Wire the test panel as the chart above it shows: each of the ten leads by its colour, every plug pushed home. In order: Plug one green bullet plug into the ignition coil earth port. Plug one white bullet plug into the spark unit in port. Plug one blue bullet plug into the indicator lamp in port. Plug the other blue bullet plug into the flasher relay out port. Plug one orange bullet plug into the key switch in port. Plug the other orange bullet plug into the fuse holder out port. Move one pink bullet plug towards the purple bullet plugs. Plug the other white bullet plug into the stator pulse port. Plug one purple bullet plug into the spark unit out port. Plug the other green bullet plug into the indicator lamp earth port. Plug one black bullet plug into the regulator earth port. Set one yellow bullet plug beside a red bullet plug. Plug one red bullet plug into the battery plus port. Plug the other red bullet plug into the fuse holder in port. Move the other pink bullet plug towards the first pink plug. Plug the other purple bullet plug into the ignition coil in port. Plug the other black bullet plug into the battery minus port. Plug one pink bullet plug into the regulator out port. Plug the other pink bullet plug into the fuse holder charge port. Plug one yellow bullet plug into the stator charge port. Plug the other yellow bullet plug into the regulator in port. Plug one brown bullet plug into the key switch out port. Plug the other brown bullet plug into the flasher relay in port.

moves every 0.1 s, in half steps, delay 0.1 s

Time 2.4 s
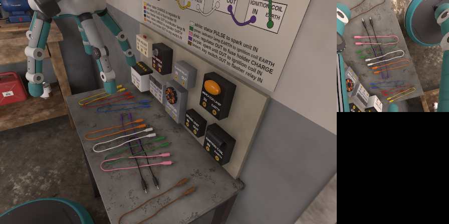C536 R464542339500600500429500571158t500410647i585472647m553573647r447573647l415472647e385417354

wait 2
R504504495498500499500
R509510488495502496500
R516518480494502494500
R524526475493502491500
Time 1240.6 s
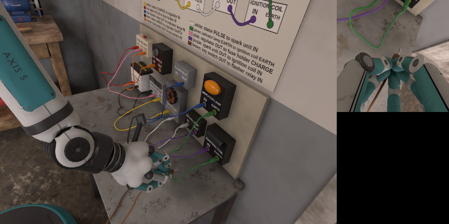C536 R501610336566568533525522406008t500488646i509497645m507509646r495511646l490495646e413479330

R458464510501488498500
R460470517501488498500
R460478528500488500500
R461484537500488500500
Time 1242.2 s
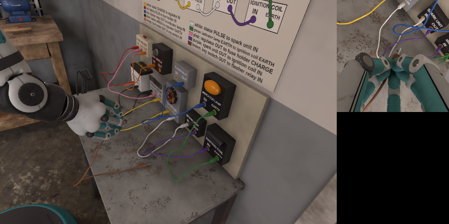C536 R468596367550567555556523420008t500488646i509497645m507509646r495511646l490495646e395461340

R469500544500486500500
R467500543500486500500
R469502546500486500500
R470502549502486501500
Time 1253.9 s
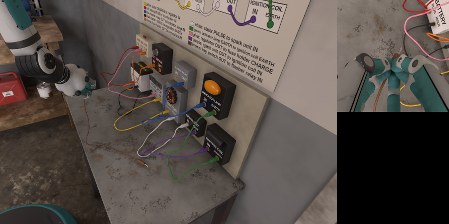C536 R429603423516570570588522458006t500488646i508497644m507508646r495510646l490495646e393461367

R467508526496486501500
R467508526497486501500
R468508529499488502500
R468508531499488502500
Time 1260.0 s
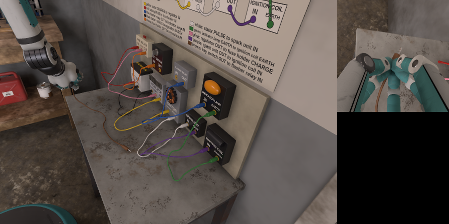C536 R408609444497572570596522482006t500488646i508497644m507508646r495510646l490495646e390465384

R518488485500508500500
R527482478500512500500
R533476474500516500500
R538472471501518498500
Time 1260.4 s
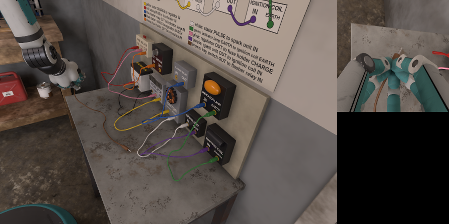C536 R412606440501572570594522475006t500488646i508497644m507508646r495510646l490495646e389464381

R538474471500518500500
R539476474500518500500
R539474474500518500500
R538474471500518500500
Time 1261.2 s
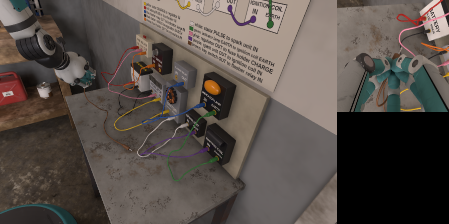C536 R430596429521572567584522450006t500488646i508497644m507508646r495510646l490495646e384457369

R544482480503524503500
R545484480503526503500
R543486481502526505500
R543484481502524505500
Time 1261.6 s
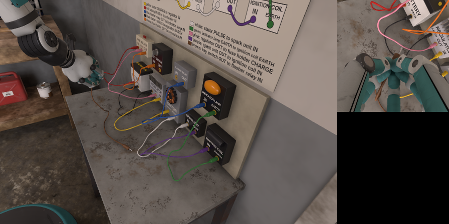C536 R440593424530571563573526436006t500488646i508497644m507508646r495510646l490495646e383456366

R543484481503524503500
R544484484503526503500
R543484486502526505500
R543484486502524505500
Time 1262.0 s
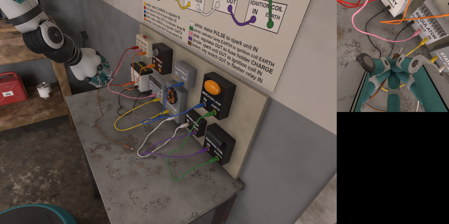C536 R450590421539571558558530424006t500488646i508497644m507508646r495510646l490495646e382455365

R546486491501522503500
R546490502502518501500
R548494513504514501500
R550496516504512501500
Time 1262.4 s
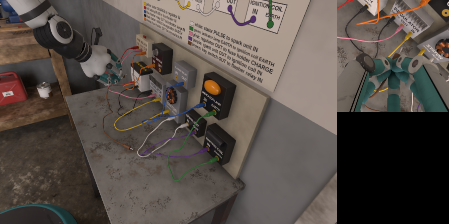C536 R460588420546571553546532417006t500488646i508497644m507508646r495510646l490495646e383455365

R550496516504512499500
R549494518504512499500
R546494519504512501500
R546494519504512501500
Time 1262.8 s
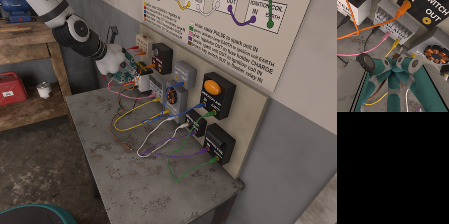C536 R472587424550570551538535414006t500488646i508497644m507508646r495510646l490495646e388458368

R545496516504512501500
R541496515504508499500
R537496515503506499500
R528498512
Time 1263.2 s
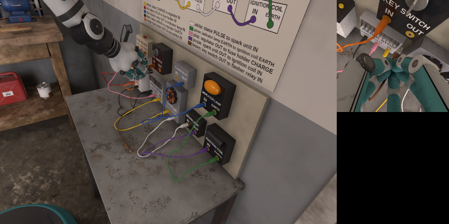C536 R482586429553569549531538413006t500488646i508497644m507508646r495510646l490495646e392462371

R518498509
R509498503
hold
hold
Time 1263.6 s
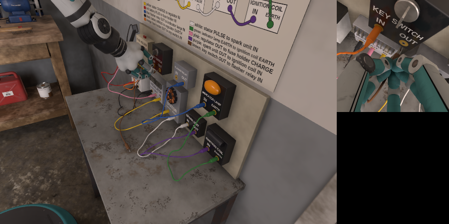C536 R485587430554569549530538413006t500488646i508497644m507508646r495510646l490495646e395464372

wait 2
R500496500
R501494503
R502496505
R503498503
R502498501
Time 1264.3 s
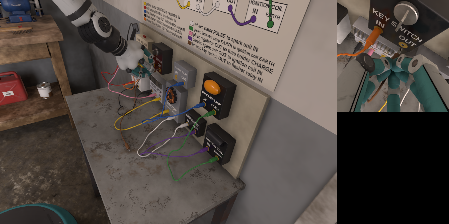C536 R486586431554569549530538413006t500488646i508497644m507508646r495510646l490495646e395464372

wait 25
R498498499
R500498500
hold
R500498500
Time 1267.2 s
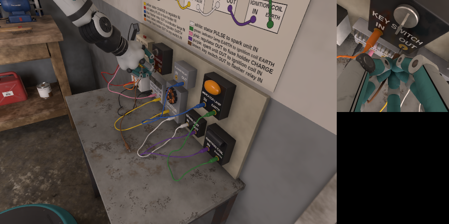C536 R486586432554569549530538413006t500488646i508497644m507508646r495510646l490495646e395464372

R502498501
hold
R501498498
R503498499
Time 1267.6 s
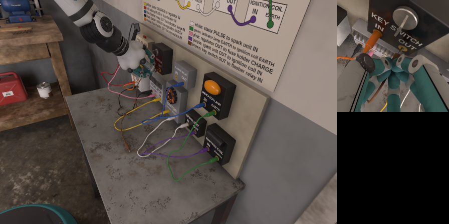C536 R487586432554569548530538413006t500488646i508497644m507508646r495510646l490495646e395464373

hold
Ri492503495
hold
hold
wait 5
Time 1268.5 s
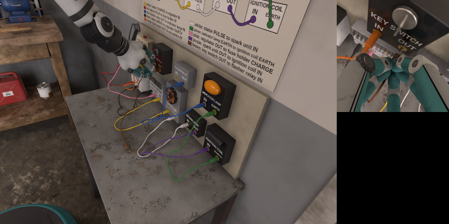C536 R487586432553569548530538413006t500489646i508497644m506508646r495510646l490495646e395464373

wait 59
R501498498
hold
hold
hold
R501500498
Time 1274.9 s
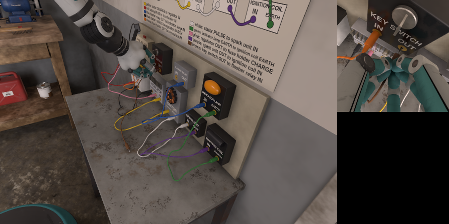C536 R487586432554569548530538413006t500489646i508497644m506508646r495510646l490495646e395464373

hold
hold
hold
hold
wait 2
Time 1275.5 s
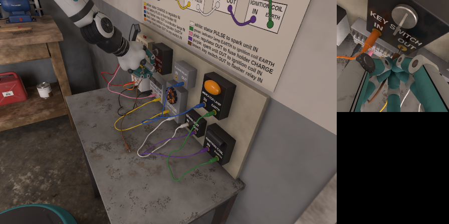C536 R487587432554569549530538413006t500489646i508497644m506508646r495510646l490495646e395464373

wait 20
R499498497
R497498497
R495498496
hold
hold
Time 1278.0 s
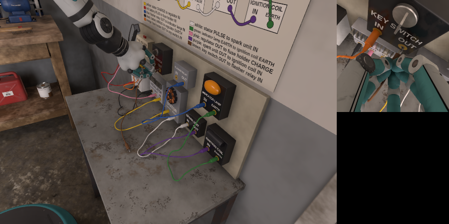C536 R487587432554569549530538413006t500489646i508497644m506508646r495510646l490495646e395464373

hold
Rt500503500i501500502m499499501r498501501l498501501
Rt500504500i499501502m498498501
Rt500505500
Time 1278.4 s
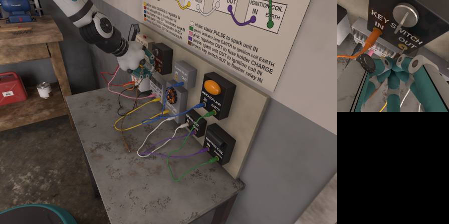C536 R487587432554569549530538413008t500488647i509497646m507509647r494511647l489496646e395464373

Rt500507499i495502502m495493501
Rt500504498i493502501m495492500r501497499l503501499
Rt500507495i493502494m494491493r504493496l507502496
Rt500510493i488503490m492487488r507489493l512503493
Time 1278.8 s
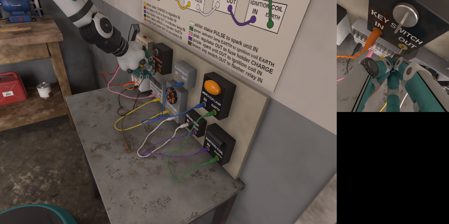C536 R487587432554569549530538413008t500489649i508498650m505510651r492511647l488496647e395464373

Rt500511493i488504489m492487487r508488492l513504492
hold
Rl511505493
Rm493487491
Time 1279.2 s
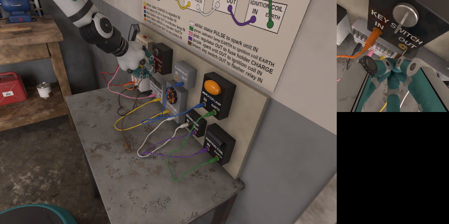C536 R487587432554569549530538413006t500490647i507498646m505509647r493511647l490496646e395464373

Rt500501500i500499500m500497499r499499500l499501501
Rt500505500i496501503m497494502
R496500499t500506499i495501502
R496502501t500505497i494501496m496492495r503496497l505502497
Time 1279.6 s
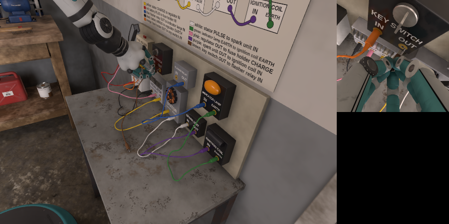C536 R487587432554569549530538413008t500489649i509498650m506510652r492511647l488496647e395464373

R497502501t500507494i490502490m494489489r506492495l509503494
R497500501t500511493i486504488m492485486r509488492l514504492
R497500501i487504490m492486488
R497502501t500510494m492487490r507489493l512505493
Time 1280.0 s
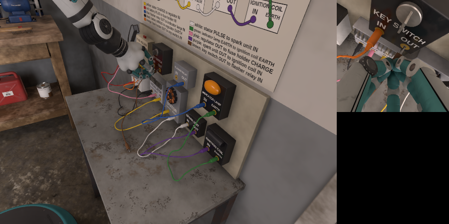C536 R486587432554569549530538413005t500490647i508498647m505509648r494510646l490496646e395464373

R497502501
hold
R498500499
hold
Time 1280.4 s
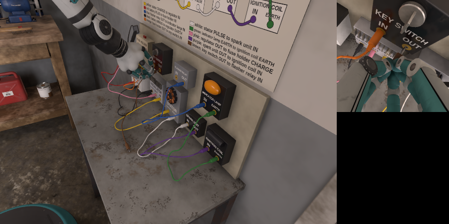C536 R486588433554569549530538413005t500490647i508498647m505509648r494511646l490496646e396465373

hold
R499498497
R501500496
R502500494
hold
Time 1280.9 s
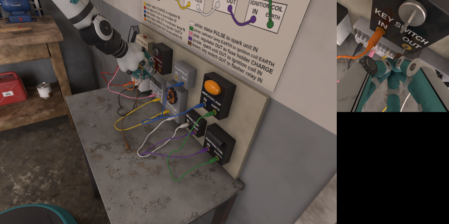C536 R486588432554569549530538413005t500490647i508498647m505509648r494511646l490496646e396465373

hold
R501498498
hold
hold
hold
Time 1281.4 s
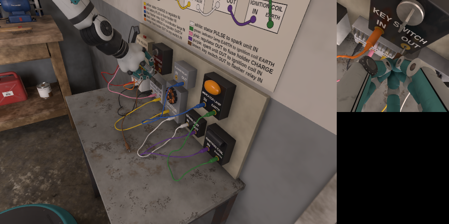C536 R486588432554569549530538413005t500490647i508498647m505509648r494511646l490496646e396465373

hold
R500498500
R502496501
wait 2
R501498498
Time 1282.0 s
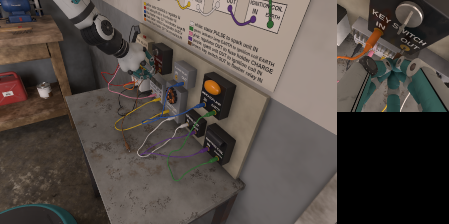C536 R487588432554569549530538413005t500490647i508498647m505509648r494511646l490496646e396465373

hold
R500498500
hold
hold
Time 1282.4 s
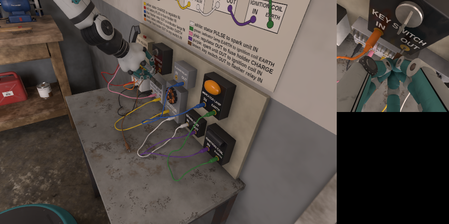C536 R487588433554569549530538413005t500491647i508498647m505509648r494511646l490496646e396465373

hold
R503496499
R503494499
R502492501
R502492501
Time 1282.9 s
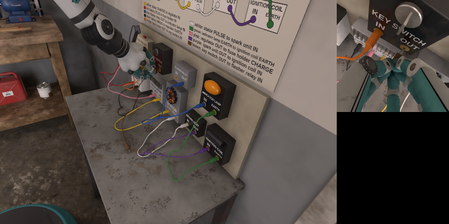C536 R487588432553569548530538412005t500491647i508498647m505509648r493511647l490496647e396465373

R502492501
hold
R504494499
R504494499
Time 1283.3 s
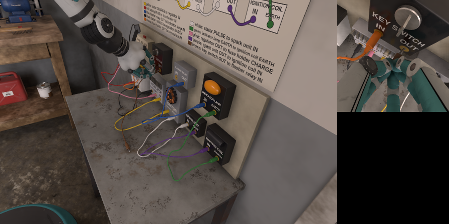C536 R487587433553569548530538412005t500491647i508498647m504509648r493511647l490496647e396465373

hold
hold
hold
hold
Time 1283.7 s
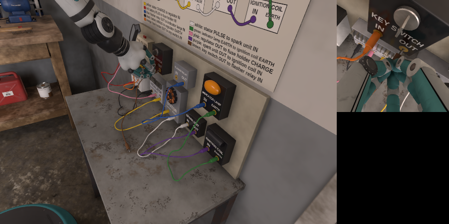C536 R487587433553569548530538412005t500491647i508498647m504509648r493511647l490496647e396465373

hold
hold
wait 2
R502494501
R504492499
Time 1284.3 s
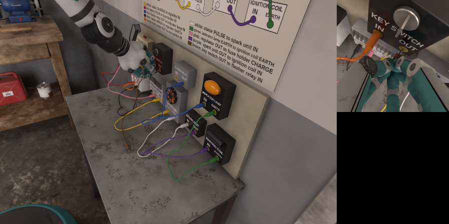C536 R487587433553569548530538412005t500491647i508498647m504509648r493511647l490496647e396465373

R504492499
R504492499
R504492499
hold
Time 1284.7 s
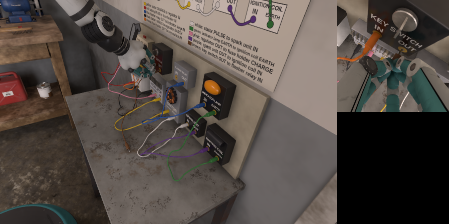C536 R487586432553569548530538412006t500491647i507499647m504509648r492511647l490496647e395464373

R504492499
hold
R504494499
hold
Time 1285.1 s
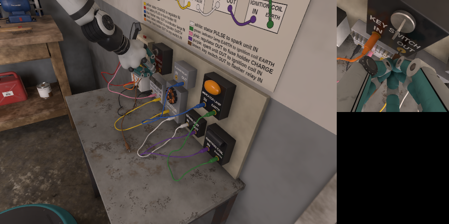C536 R487586432553569548530538412006t500491647i507499647m504509648r492511647l490496647e395464373

hold
R506496500
hold
R508494501
hold
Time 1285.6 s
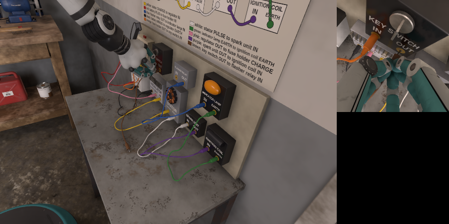C536 R488585432553569548530538412006t500491647i507499647m504509648r492511647l490496647e395464373

R508496503
hold
hold
R503496499
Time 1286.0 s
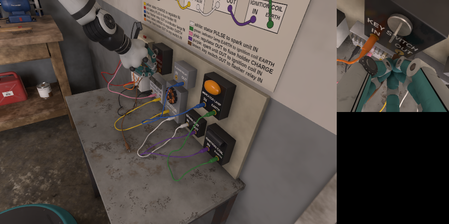C536 R488585433553569548530538412006t500491647i507499647m504509648r492511647l490496646e395465373

R501498498i488503492
R499498497t500505496i493501494m496491493r506492494l507503494
R497498497t500498498i502498498m502499497r501498497l499501498
R497502497504502495500t500493500i508497500m506505499r498503499l494499500
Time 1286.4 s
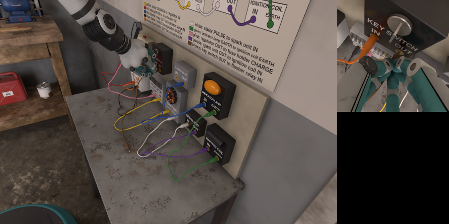C536 R488585433553569548530538413006t500490647i508498646m504509647r492511647l490496646e395464373

R495504496508504490500t500493500i508497501r497504500l494499501
R497506497509504488500
R497508497509506488500r498502501l496500501
R497508497509506488500l497500501
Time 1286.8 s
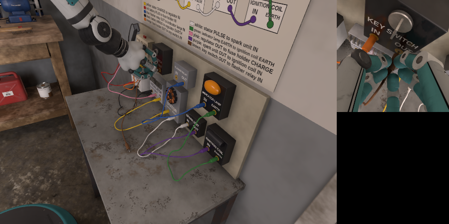C536 R488586432558564550531540414018t500483646i515495646m509513646r490514646l485494646e396465373

R497506497507506488500l499500500
hold
hold
R499498497
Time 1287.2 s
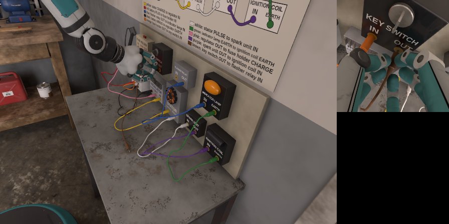C536 R488587432565557550530541414019t500482646i517495647m510514646r489515647l483494647e397466375

Rt500501500i498500500m499499500r501499500l501500500
Rt500504500i495501500m497496500r503496500l504501500
hold
Rt500504501i495502500m497496500r503496500l505502500
Rt500504501i495502500m497496500r503496500l505502500
Rt500505500i494502500m497496500r501499500l500500499
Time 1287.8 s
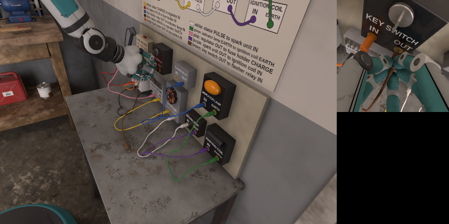C536 R488587432565557550530541414011t500486646i512496647m507510647r492511647l486495647e397466375

Rt500506499i498501499m497495499l499500499
Rt500502499m495493501
Rt500503498i494502497m496493499r503495497l504501498
Rt500506496i489503495m495492493r506491495l509503496
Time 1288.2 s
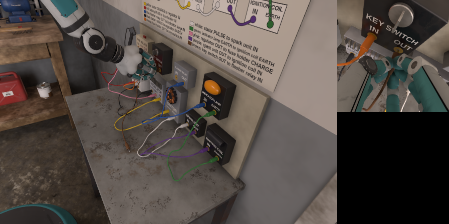C536 R488587432565557550530541414008t500489648i511497648m506509649r492512648l485495647e397466375

Rt500510494i486504492m492489488r509488492l513505493
Rt500511494i486505491m492488488r509488491l514505492
Rr509488492l513505493
Rm492489492
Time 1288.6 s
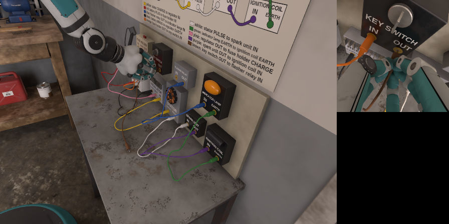C536 R488587432565557550530541414005t500490647i508498647m505507647r493510647l487495646e397466375

hold
hold
R500500500500502500500
R501500503
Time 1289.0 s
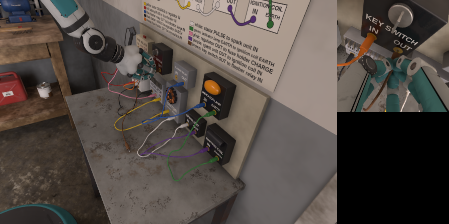C536 R488587432565557550530541414005t500490647i508498647m505507647r493510647l487495647e397466375

R503498503501502498500
R506498502
R508498503
R509498503
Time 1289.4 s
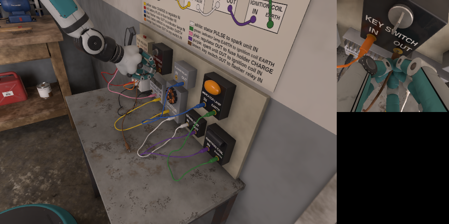C536 R488587432566556550529541414005t500491646i508498647m505507647r492510647l487495647e397467375

R509498503
R511498504
R513498505
R512498507
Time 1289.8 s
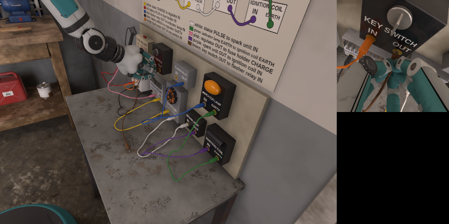C536 R489587433566556550529541414004t500491646i507499646m503508647r493511647l487495647e398467375

R514498507
R516498508
hold
hold
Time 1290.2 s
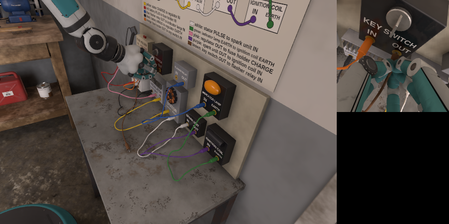C536 R489587433566556550529541414004t500492646i507499646m503508646r493511647l487495647e398467376

hold
hold
R506498500
R503498499
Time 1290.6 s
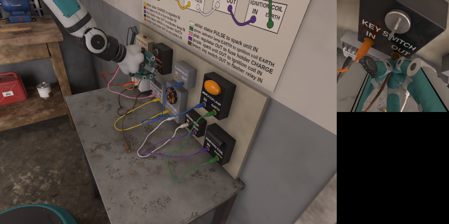C536 R490587433566556550529541414004t500492646i507499646m503508647r493511647l487495647e398467376

R499498497
R497498497
R497498497
hold
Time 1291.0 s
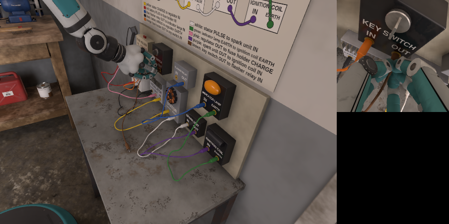C536 R490587433566556550530541414004t500491646i507499646m503507646r493511647l488494647e398467375

hold
R497498497t500506496i490502494m495491493r507489492l510505493
R495498496t500503498i495501497m498495496r504493495l507504496
R494496494t500496500i505498500m504503499r499500498l500502499
R490492492i505498501m504503501r499499499l501502500
